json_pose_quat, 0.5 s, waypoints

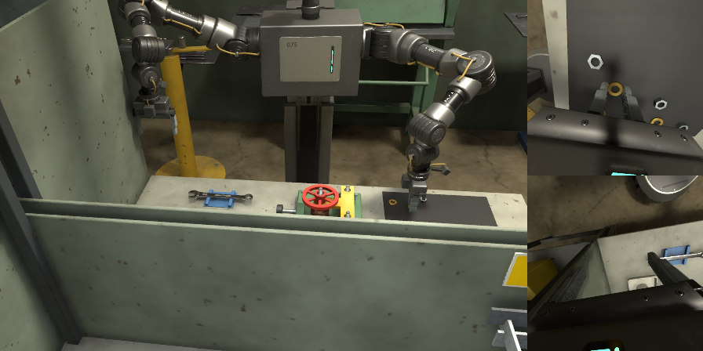R 361 -520 204, 0 0 -100, 0 100 0, 110. L 512 335 16, 0 0 -100, 100 -7 0, 26. Camera 1691 -22 1019, -80 -8 -60, -7 100 -4
{"right": {"position": [0.361, -0.520, 0.204], "rotation": [0.000, 0.000, 1.000, 0.000], "gripper": 0.110}, "left": {"position": [0.512, 0.335, 0.016], "rotation": [0.001, -0.731, -0.682, -0.001], "gripper": 0.026}}

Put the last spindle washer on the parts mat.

{"right": {"position": [0.362, -0.520, 0.204]}, "left": {"position": [0.512, 0.333, 0.012], "rotation": [0.001, -0.729, -0.685, -0.002], "gripper": 0.041}}
